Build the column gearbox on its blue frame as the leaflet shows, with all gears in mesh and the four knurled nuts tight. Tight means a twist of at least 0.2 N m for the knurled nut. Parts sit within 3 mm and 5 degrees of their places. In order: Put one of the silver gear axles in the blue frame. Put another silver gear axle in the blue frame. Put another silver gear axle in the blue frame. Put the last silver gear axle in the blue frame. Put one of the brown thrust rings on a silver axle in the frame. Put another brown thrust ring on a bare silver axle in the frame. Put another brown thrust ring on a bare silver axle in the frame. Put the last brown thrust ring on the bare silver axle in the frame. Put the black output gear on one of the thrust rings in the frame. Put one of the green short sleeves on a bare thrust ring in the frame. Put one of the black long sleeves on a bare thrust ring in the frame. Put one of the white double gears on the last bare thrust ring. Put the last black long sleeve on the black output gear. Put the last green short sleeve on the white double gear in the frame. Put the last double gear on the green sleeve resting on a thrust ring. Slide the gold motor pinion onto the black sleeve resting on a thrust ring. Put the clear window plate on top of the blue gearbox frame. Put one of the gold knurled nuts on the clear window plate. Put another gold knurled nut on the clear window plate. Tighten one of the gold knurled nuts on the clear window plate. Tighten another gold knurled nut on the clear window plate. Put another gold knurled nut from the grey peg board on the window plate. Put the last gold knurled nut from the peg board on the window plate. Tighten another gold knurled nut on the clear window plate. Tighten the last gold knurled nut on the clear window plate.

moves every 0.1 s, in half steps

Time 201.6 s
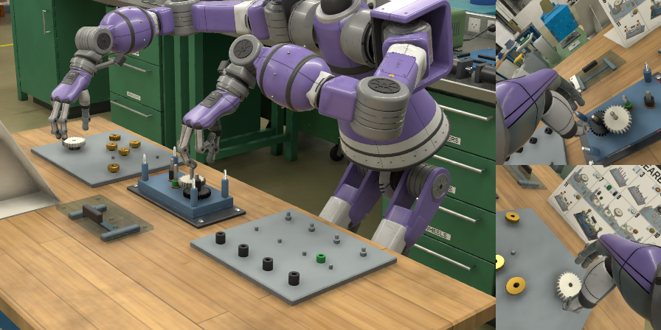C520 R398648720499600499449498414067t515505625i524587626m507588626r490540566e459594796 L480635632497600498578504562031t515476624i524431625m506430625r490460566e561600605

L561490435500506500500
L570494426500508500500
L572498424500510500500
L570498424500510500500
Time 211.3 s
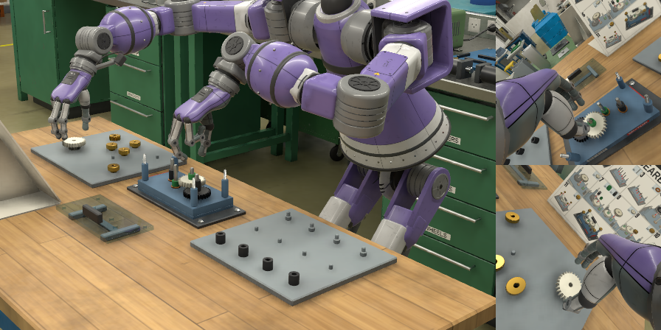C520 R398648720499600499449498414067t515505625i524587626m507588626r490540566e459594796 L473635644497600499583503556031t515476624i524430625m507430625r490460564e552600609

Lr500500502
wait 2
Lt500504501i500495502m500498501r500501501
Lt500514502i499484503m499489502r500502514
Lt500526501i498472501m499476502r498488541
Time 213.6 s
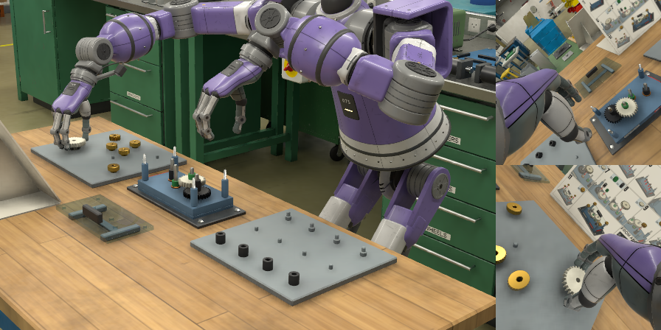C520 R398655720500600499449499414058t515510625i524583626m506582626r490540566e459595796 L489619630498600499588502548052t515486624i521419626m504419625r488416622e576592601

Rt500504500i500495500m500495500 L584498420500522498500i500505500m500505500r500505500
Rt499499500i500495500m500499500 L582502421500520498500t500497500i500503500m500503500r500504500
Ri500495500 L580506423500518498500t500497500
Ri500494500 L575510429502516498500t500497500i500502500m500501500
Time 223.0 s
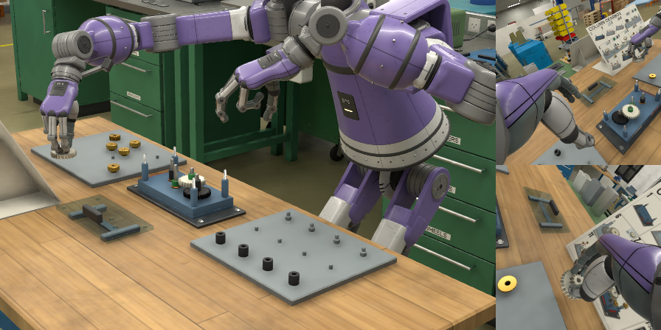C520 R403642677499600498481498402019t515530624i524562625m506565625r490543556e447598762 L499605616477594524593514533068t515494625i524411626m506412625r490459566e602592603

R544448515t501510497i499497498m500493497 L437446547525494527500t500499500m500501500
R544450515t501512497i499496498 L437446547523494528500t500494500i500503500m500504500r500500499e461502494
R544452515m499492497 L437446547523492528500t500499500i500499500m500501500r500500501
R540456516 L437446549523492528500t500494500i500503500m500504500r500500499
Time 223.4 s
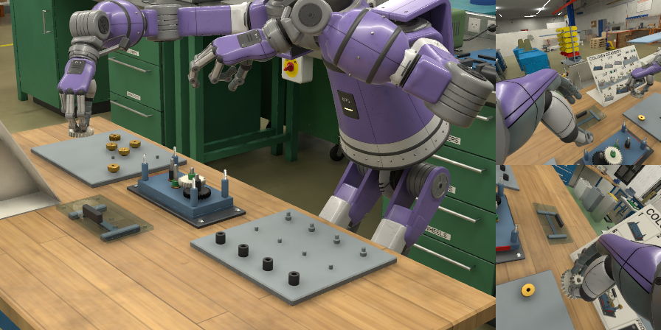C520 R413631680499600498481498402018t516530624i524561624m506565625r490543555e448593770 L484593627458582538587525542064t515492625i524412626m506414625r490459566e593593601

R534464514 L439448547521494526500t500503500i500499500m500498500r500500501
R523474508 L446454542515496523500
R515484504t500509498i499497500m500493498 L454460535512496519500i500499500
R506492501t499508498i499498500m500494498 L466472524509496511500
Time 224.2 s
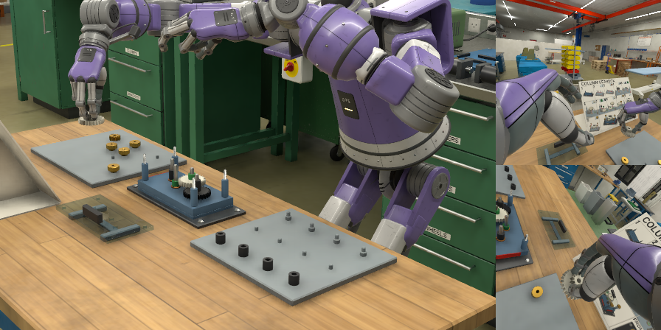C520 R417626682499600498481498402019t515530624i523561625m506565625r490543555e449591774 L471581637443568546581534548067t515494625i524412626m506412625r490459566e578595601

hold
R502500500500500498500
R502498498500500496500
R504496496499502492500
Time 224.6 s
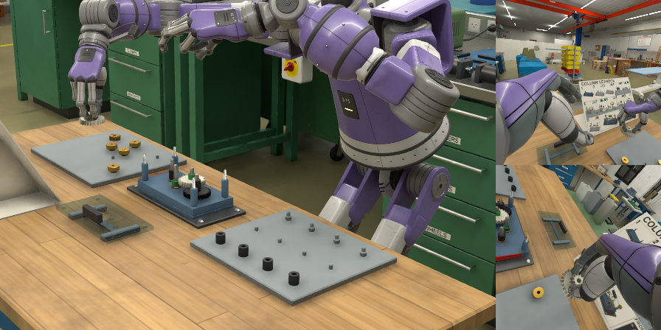C520 R418626682500600498481498402019t515530624i523561625m506565625r490543555e449591773 L471581637443568546581534548067t515494625i524412626m506412625r490459566e578595601

R505494493501504488500
R509494491500504484500
R511492489500504480500
R511490489499506476500
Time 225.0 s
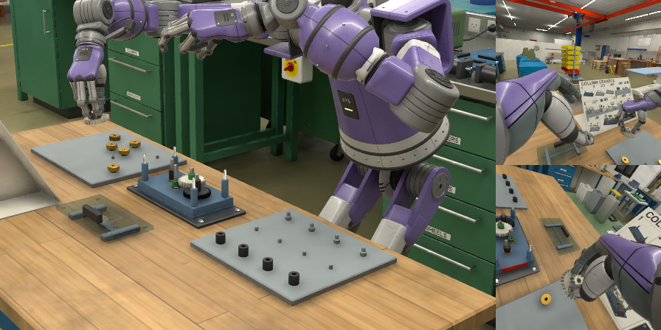C520 R420624680514599498478501403019t515530624i523561625m506565625r490543555e448591770 L471581637443569546581534548067t515494625i524412626m506412625r490459566e578595601

R512488485499508472500
R514488484499508470500
R516488482498508466500
R518488480498510464500
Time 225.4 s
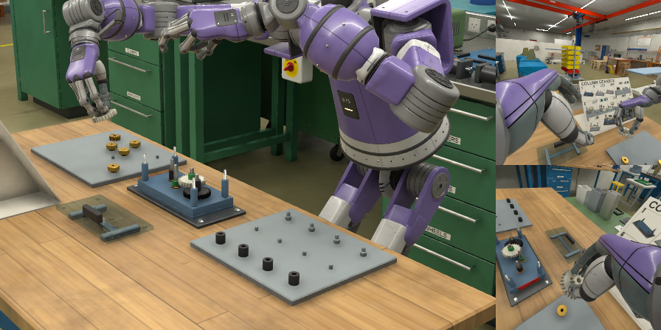C520 R424621677534594495473505404019t515530624i523561625m506565625r490543555e447592765 L471581637443569546581534548067t515494625i524412626m506412625r490459566e578595601

R518488480498510462500
R518488482500510462500
R518488482500508464500
R518488480498508464500
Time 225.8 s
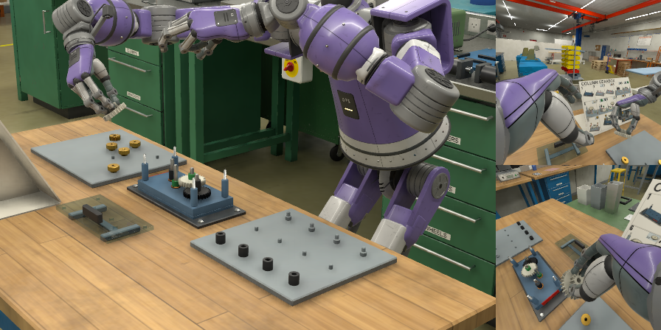C520 R429618672561579491469513406019t515530624i523561625m506565625r490543555e447593759 L471581637443569546581534548067t515494625i524412626m506412625r490459566e578595601

R518488480498510464500e498504484
R520488482498510464500 Le504494498
R520488482498508464500
R520488482498508464500
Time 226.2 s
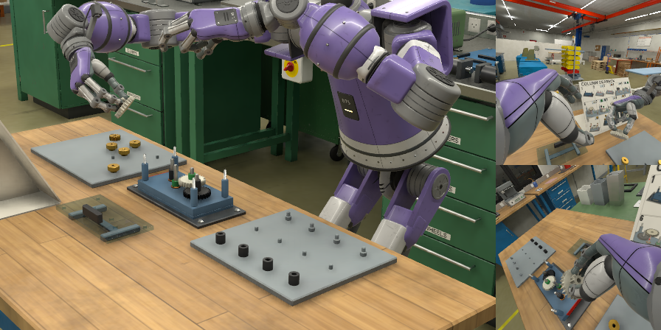C520 R434615667579560485467521408019t515530624i523561625m506565625r490543555e447595756 L471581637443568546581534548067t515494625i524412626m506412625r490459566e579594601

R520492482500510464500
R520492482500510462500
R520490482498510462500t498508498i500499500m501494498
R520488482498510464500
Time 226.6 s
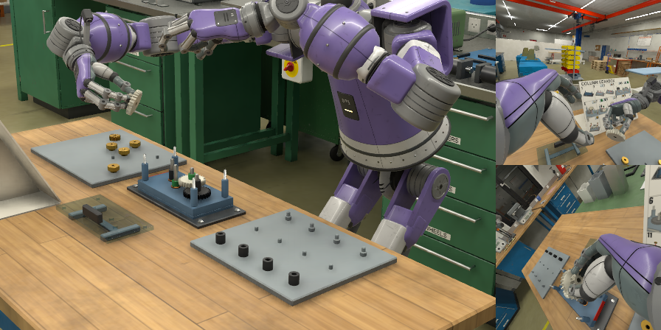C520 R438612664590539480467528410019t515530624i523561625m506565625r490543555e447599754 L471581637443569546581534548067t515494625i524412626m506412625r490459566e579594601

R522488481498508464500
R522490481498508464500
R524490481498510462500
R522488483498510462500t501508498m499493497
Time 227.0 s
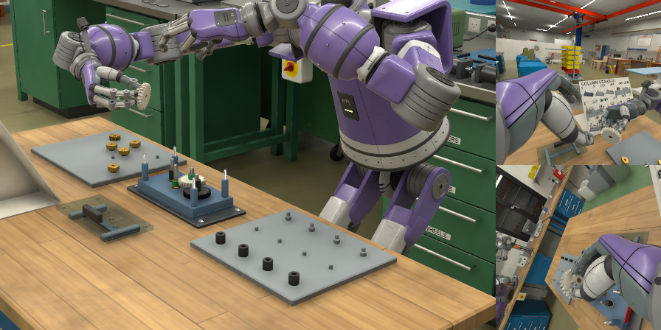C520 R444608659596510472470537412019t514530624i524561625m507565625r490543555e448604754 L471581637443569546581534548067t515494625i524412626m506412625r490459566e579594601

R522488483498510462500
R524490481500510462500e511536505
R524490481500508462500t501509497e514546502
R522488483498508464500e515544504
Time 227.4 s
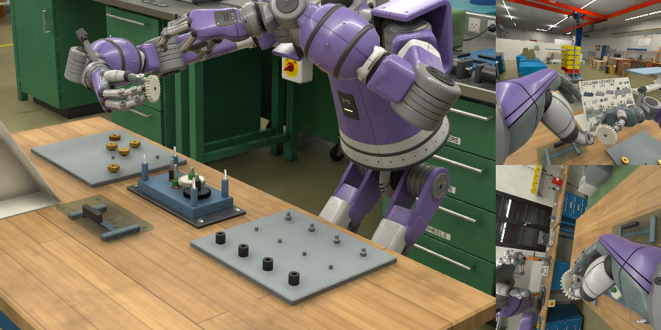C520 R448605655593487467475543413018t515530624i524561625m506565625r490543555e450611755 L471581637443568546581534548067t515494625i524412626m506412625r490459566e579594601

R524488483498510464500t500510497i499498499m500493497e517548506
R524484483498510464500e523552504
R524486483498510462500m500492497e523550504
R524486483498510462500t500510497e523544504
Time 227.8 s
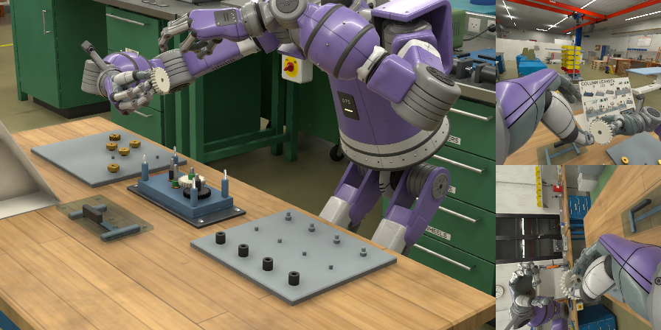C520 R454601651582459460482548414018t515530624i523561624m506565625r490543555e454621756 L471581637443568546581534548067t515494625i524412626m506412625r490459566e579594601

R525486485498508464500t500511497e523542504
R523484487498508466500e520536502
R519486488499508470500i500497500e520534502
R517488488499506474500e520532498
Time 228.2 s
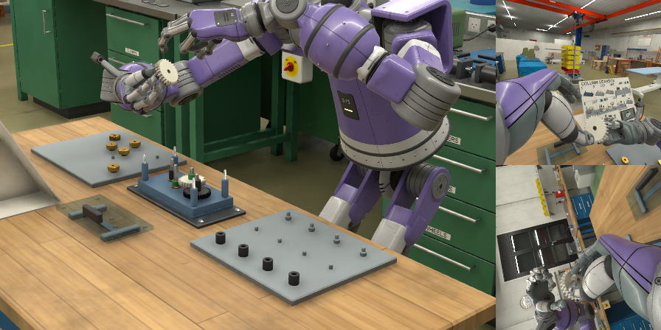C520 R457597648569442456488551415018t515530624i523561625m506565625r490543555e459629757 L471581637443569546581534548067t515494625i524412626m506412625r490459566e579594601

R515490490500504478500e516524498
R511490493500504482500
R510492495498504486500
R506496497499502490500
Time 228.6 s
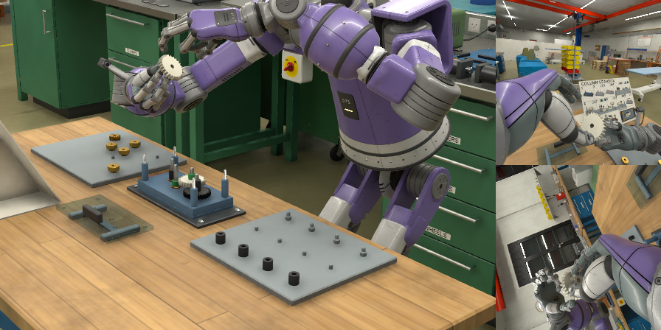C520 R460595646558433455493551415018t515530624i524561625m506565625r490543555e461633757 L471581637443569546581534548067t515494625i524412626m506412625r490459566e579594601

R504498498499502494500
hold
hold
hold
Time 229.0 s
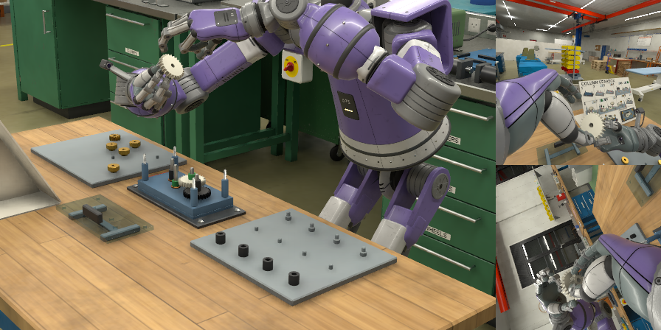C520 R460594646557432454493551415018t515530624i524561625m506565625r490543555e462634757 L471581637443569546581534548067t515494625i524412626m506412625r490459566e579594601

L498504504500498502500
L499508506498496502500
L495516513496494504500
L492524517496492504500
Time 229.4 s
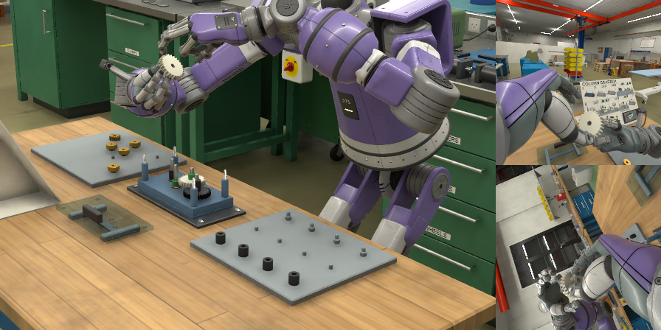C520 R460594646557432454493551415018t515530624i524561625m506565625r490543555e462634757 L470584639440568543578537551067t515494625i524412626m506412625r490459566e578595601

L488528517496494504500
L484528516
L483524514
L483520512t500498500i500502500m500503500
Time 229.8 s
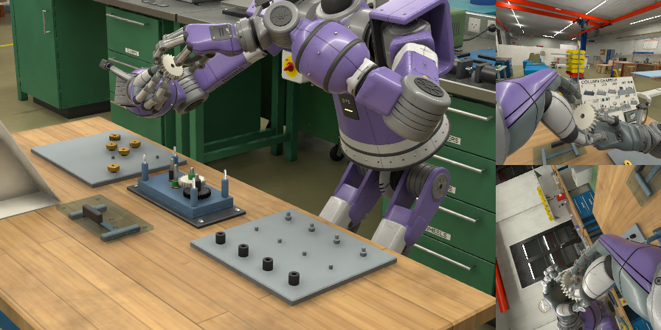C520 R460594646557432454493552415018t515530624i524561625m506565625r490543555e462634757 L467589642438567541576539552067t515494625i524412626m506412625r490459566e575599602

L487514509t500496500i500504500m500505500
L492510505m500505500
L496506502t500496500i500504500m500505500
Lt500496500i500504500m500505500
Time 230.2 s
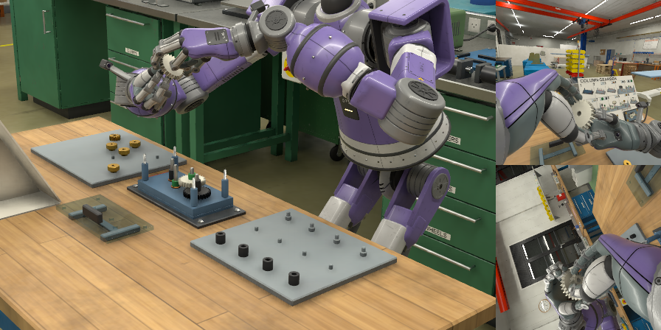C520 R460594646557432454493551415018t515530624i524561625m506565625r490543555e462634757 L465591643438567541576539552058t515490625i524417626m506418625r490459566e573601603

Li500504500m500505500
Lt500496500i500505500m500505500
Lt500496500i500505500m500499500
Lt500501500i500505500m500499500
Lt500498500i500501500m500502500
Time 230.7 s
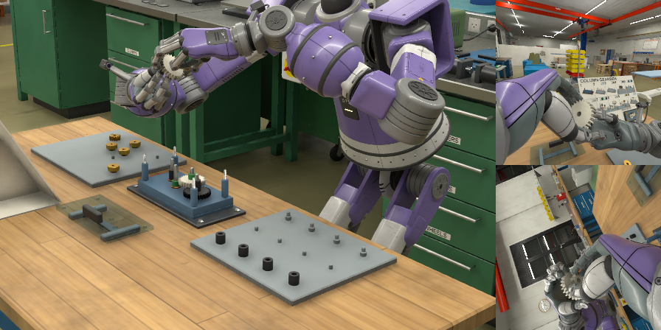C520 R460594646557432454493552415018t515530624i524561625m506565625r490543555e462634757 L465591643438567541576539552052t515487625i524421626m506420625r490459566e573601603

Lt500492499i500504499m500506499r500500498
L500498500t501485498i499506499m500508498r500500497
Rt501511497i499497498m500491496 Lt501485498i499507499
Lt502485498i499508499m500508498r500500497
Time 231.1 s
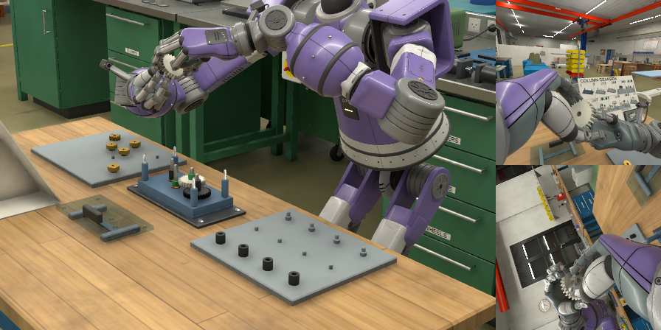C520 R460594646557432454493551415018t515530624i524561625m506565625r490543555e462634757 L465591643438568541576539552050t515486624i524422625m506422625r490459564e573601603

R500500500 Lr500500497
hold
Lr500500497
hold
Rt500509498i500498500m500494498 Lt501485498r500499497
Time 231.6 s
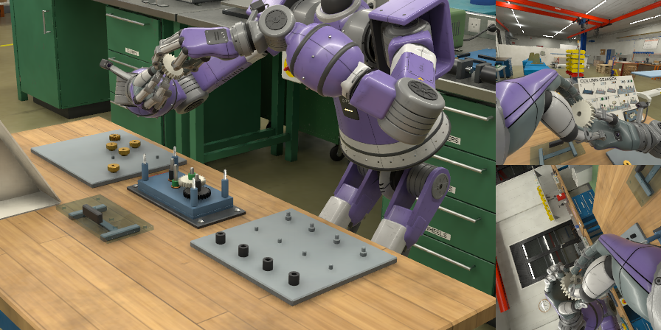C520 R460594646557432454493551415018t516530624i523561624m506564624r490543555e462634757 L465591643438567541576539552049t515486624i523422625m507422625r490459559e573601603

Rt500503499i500499500m500498499
Rt500499500i500501500m500501500
Rt500499500m500501500 Lr500499498
Rt500498500i500502500m500502500
Rt500498500i500503500m500502500
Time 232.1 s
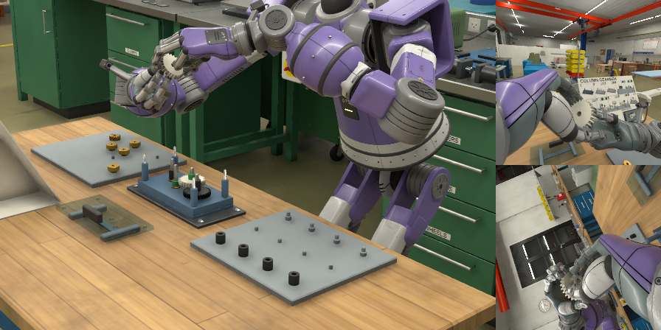C520 R460594646557432454493551415021t516528624i523562624m506566624r490543555e462634757 L465591643438567541576539552049t515486624i523422625m507422625r490458557e573601603

Rt500494500i500508500m500506500r500499502
Rt500492500i500511500m500508500r500499505
Ri500509501m500506501r500498507
Ri500506501r500498507
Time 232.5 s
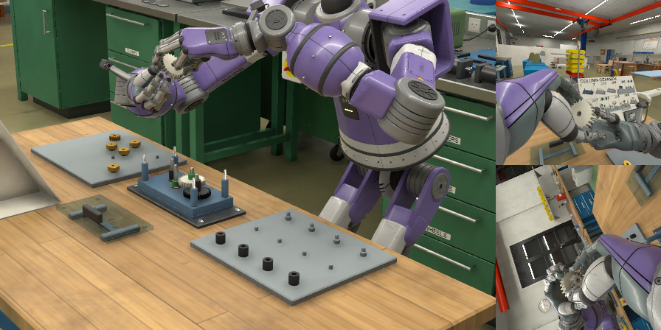C520 R460594646557432454493552415035t516522624i524571624m506573625r490542559e462634757 L465591643438567541576539552049t515486624i523422625m507422625r490457556e573601603

Rt499498501m500501501r500499505
Rr500500503
Rr500500502
hold
hold
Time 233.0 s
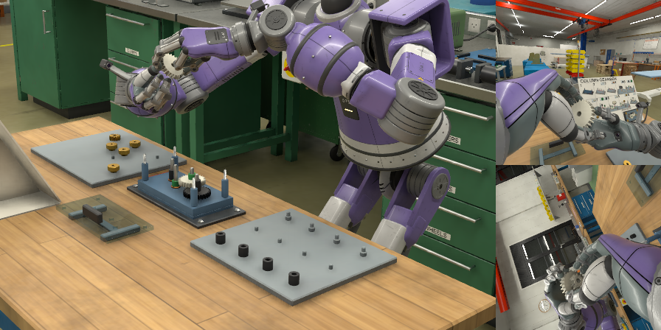C520 R460594646557432454493551415041t515518625i524575625m506575626r490540566e462634757 L465591643438567541576539552049t515486624i523422625m507422625r490457556e573601603

R498502500
R496504502
R494508505
R491512509
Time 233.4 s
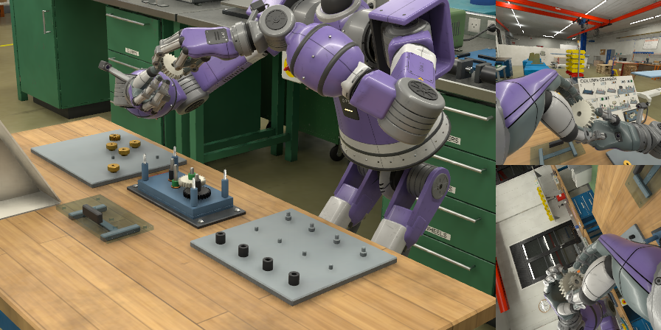C520 R459596647557432454493552415041t515518625i524575625m506575626r490540566e462634757 L465591643438567541576539552049t515486624i523422625m507422625r490457556e573601603

R487516511
R483520514
R478524517502500502500e510514501
R476524521503498506500
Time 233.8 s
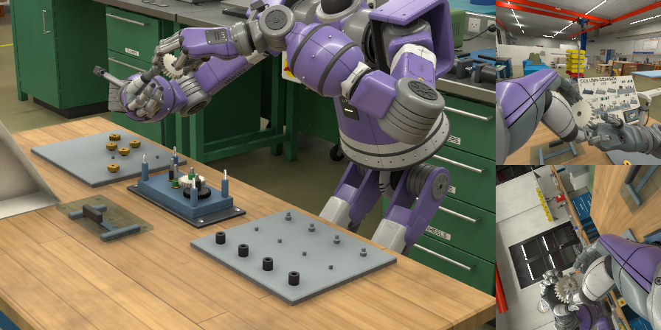C520 R455600650558433454493552415041t515518625i524575625m506575626r490540566e464636759 L465591643438567541576539552049t515486624i523422625m507422625r490457556e573601603

R473524529503498512500
R468518540506498515500
R467512548508498521500
R468506554511496527500
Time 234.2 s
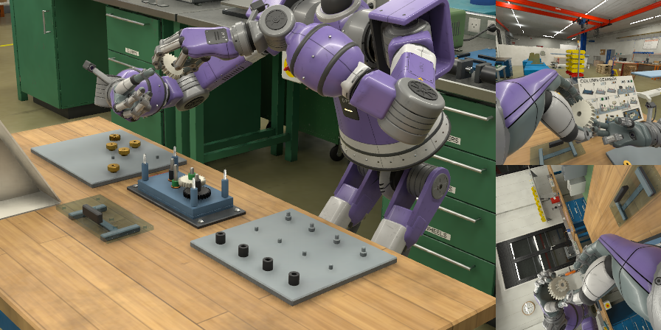C520 R450604657565441452488555417041t515519625i524575625m506575626r490540566e462634763 L465591643438567541576539552049t515486624i523422625m507422625r490457556e573601603

R470502556513496531500
R472496555514496533500 L502502500500500498500
R472494557514496535500 L502504500498498496500
R472494557514494537500 L500508500497496494500
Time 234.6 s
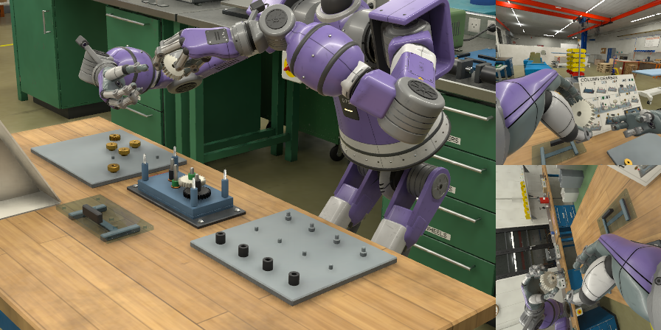C520 R443604671579466449475559423041t515519625i524575625m506575626r490540566e458625771 L465591643439569539577538552049t515486624i523422625m507422625r490457556e573601603

R472494557514494535500 L498518500497494490500
R474494557514496535500 L498530500494490485500
R474494557514496535500 L498540502492486479500
R476494555514494535500 L498544504491486477500
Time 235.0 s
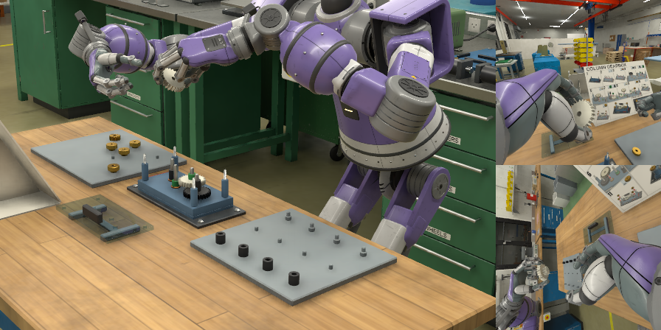C520 R438604683586493449462559428041t515519625i524575625m506575626r490540566e456616777 L465599643445578532577531557049t515486624i523422625m507422625r490457556e569600603

R474494555514494535500e493458525 L496548502491484473500
R476496555514496535500e495460527 L496550500491482471500e459484509
R476500555514496535500e499466524 L498550502489482471500
R478502555514494535500e503470524 L498550502489484473500
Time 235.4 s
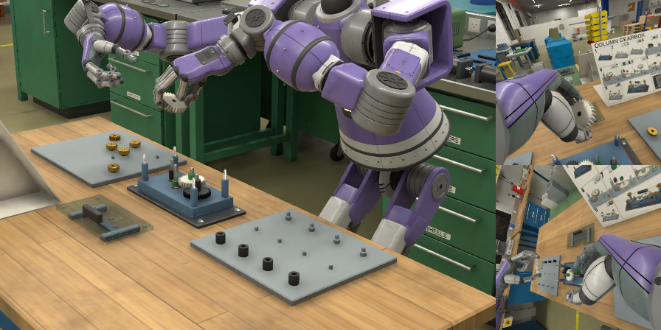C520 R433605696586521453450555433041t515519625i524575625m506575626r490540566e455608783 L465610643460589520574519565049t515486624i523422625m507422625r490457556e561597605

R480506555514494535500 L496552502489482471500
R482510552514496533500 L496552502489482471500
R482512554514496535500 L496552502491482471500
R482514554514496535500 L496552502491484473500
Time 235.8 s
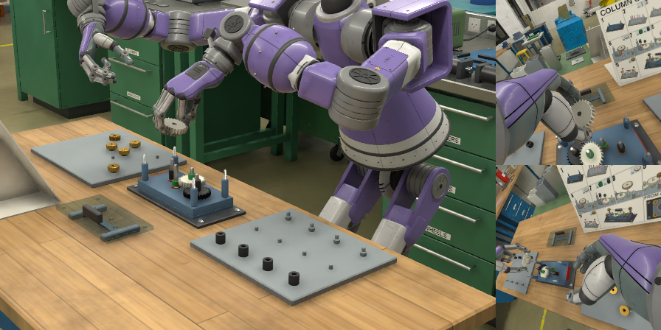C520 R429608706580544458440548436041t515519625i524575625m506575626r490540566e456603789 L465621643475596510569510572049t515486624i523422625m507422625r490457556e550597609

R483516550514496533500 L496552502489484473500
R486520552514496535500 L496552502489484473500
R487524550514494535500 L496542502491486477500
R489526549514494535500 L496532502494488483500e470496519
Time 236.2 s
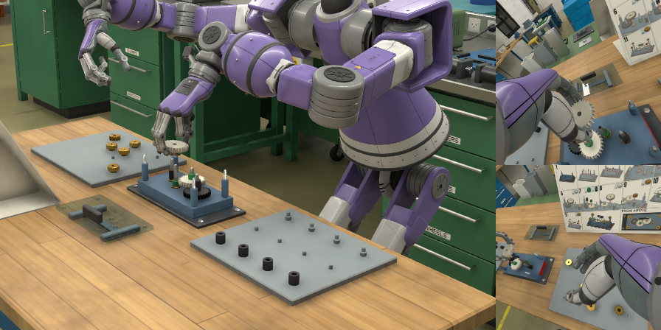C520 R425614719565569468430537438041t515519625i524575625m506575626r490540566e460598797 L465632643495600501561502580049t515486624i523422625m507422625r490457556e541598615

R491528547514496533500 L498522500495492489500
R491530547514496535500 L500514500497496492500
R491532545514496535500
R492536541514496533500 L500502500
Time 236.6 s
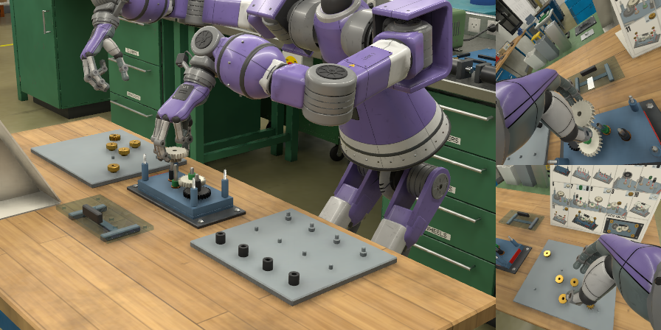C520 R422620728548584476425526439041t515519625i524575625m506575626r490540566e467591807 L465635643500600499558501581049t515486624i523422625m507422625r490457556e538597617

R492540539514496533500
R494544535514496535500
R495550529514496535500
R498554522514496535500
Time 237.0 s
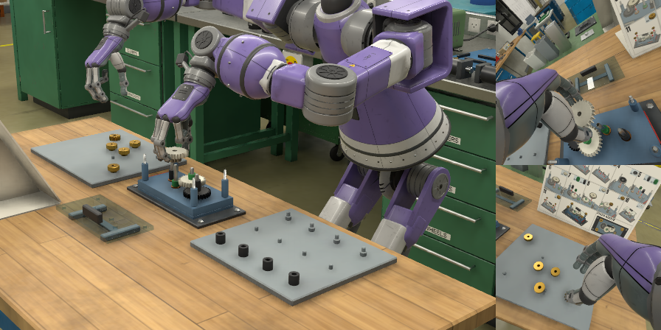C520 R420632736522597489422511439041t515519625i524575625m506575626r490540566e475579814 L465635643500600499558501581049t515486624i523422625m507422625r490457556e538597617

R502554514511498531500
R503552506511498529500e509492505
R504550500511496523500
R504544498508496519500
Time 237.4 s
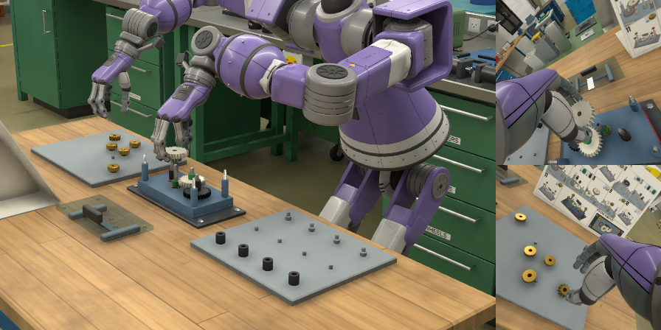C520 R420643738504600497422501437041t515519625i524575625m506575626r490540566e477576815 L465635643500600499558501581049t515486624i523422625m507422625r490457556e538597617

R502538500504498514500
R502532500503500508500
R500526500
R500520500
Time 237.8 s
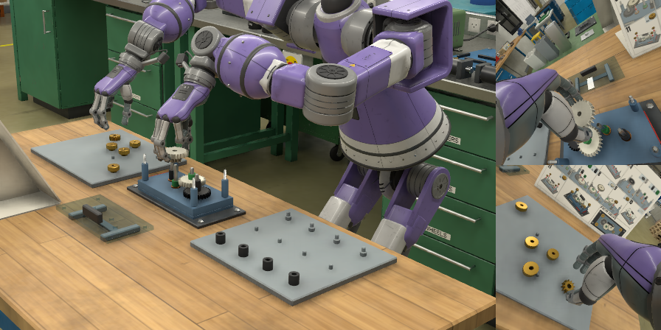C520 R420649738499600499422498437041t515519625i524575625m506575626r490540566e476578815 L465635643500600499558501581049t515486624i523422625m507422625r490457556e538597617

R500514500
R500508500
R500504500
hold
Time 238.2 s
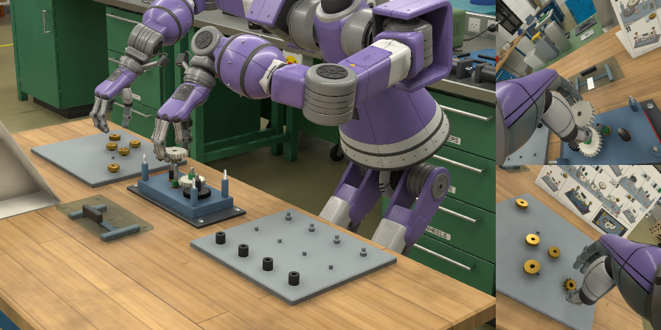C520 R420651738499600499422498437041t515519625i524575625m506575626r490540566e476578815 L465635643500600499558501581049t515486624i523422625m507422625r490457556e538597617

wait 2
L500500502
L501502506
L499504510
L499504510
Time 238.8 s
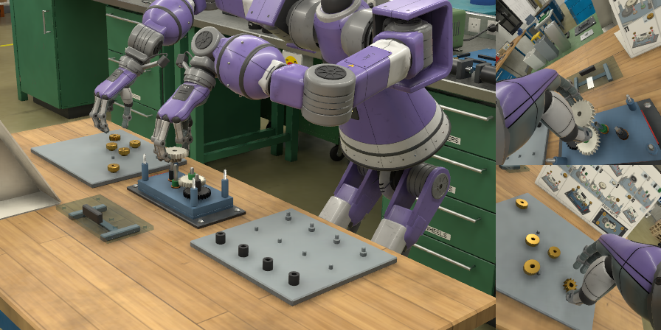C520 R420651738499600499422498437041t515519625i524575625m506575626r490540566e476578815 L465635644500600499558501581049t515486624i523422625m507422625r490457556e538598617

L499504508
L501504508
L501504510
L499504510
